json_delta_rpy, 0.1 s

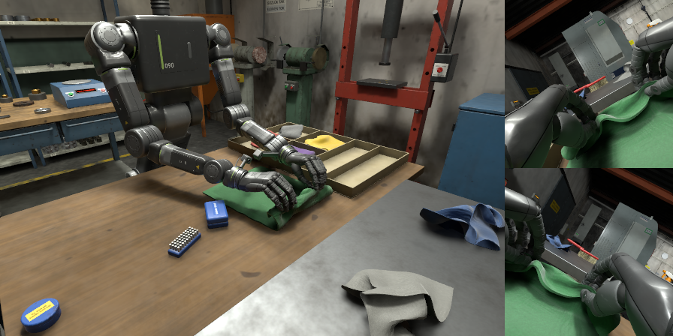R 636 -64 851, 69 25 -68, 69 8 72, 1, tips 18 44 121, 23 60 126, 3 59 126, -13 52 122, -27 53 110. L 635 57 849, 69 -25 -68, -69 8 -72, 1, tips 17 -45 121, 20 -63 126, 5 -59 126, -13 -52 122, -28 -54 109. Base. Camera 1051 -616 1272, -64 64 -42, 71 70 -2

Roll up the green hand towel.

{"right": {"position": {"x": -6.2, "y": 0.5, "z": -0.7}, "rotation": {"roll": -0.4, "pitch": 3.0, "yaw": 0.4}, "grip": 0.00}, "left": {"position": {"x": -5.7, "y": 0.1, "z": -0.2}, "rotation": {"roll": 0.2, "pitch": 3.1, "yaw": -0.4}, "grip": 0.00, "middle": {"middle_x": 0.0, "middle_y": 1.0, "middle_z": -0.1}}}
